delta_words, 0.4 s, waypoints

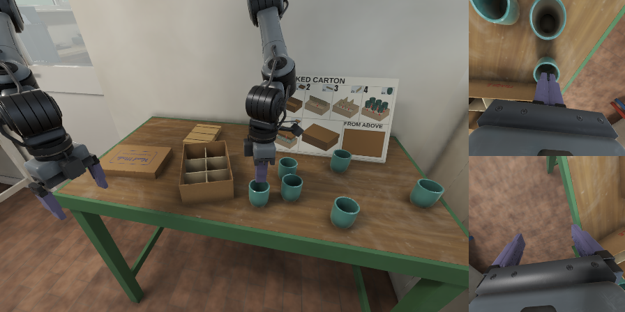R -361 352 355, 0 100 0, 42 0 91, 94. L 63 382 453, 0 100 0, 3 0 -100, 4. Base. Camera 484, -1 57 82, 100 2 0

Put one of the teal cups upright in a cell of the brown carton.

L left 2 down 21 away 1 open 3 B500500500
